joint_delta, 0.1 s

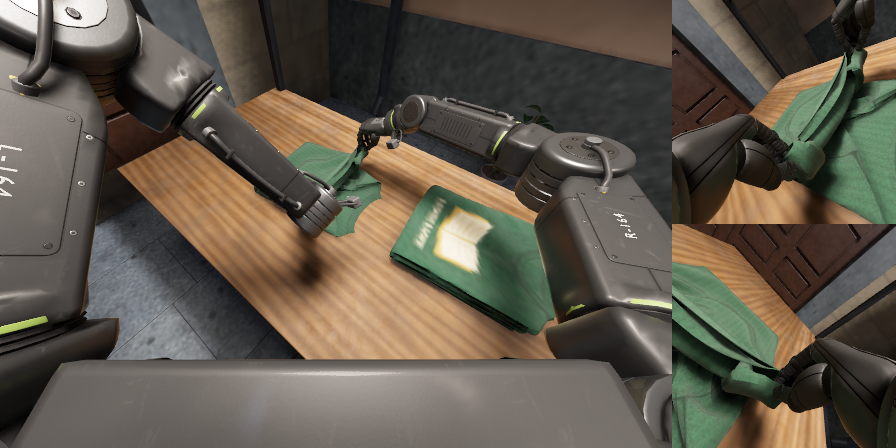R joints 85 27 -97 61 109 -34 -29, 690 -90 927, 16 10 -98, 61 77 18, 0, tips 12 38 103, 17 49 106, 3 47 104, -11 42 103, -23 44 92. L joints 122 5 -138 124 55 -73 152, 475 60 926, 22 1 -97, -90 -39 -21, 0, tips 14 -38 102, 17 -50 105, 3 -48 104, -11 -44 102, -24 -46 92. Torso joints 703. Base. Head 0 56. Camera 126 -1 1361, 56 0 -83, 0 -100 0

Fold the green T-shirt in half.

R457524530518520535453500t502517492i500486494m500497499r500500500l500500500 L461482498489469469523500t501486493i499513495m500503498r500499500l500500500 B500500500
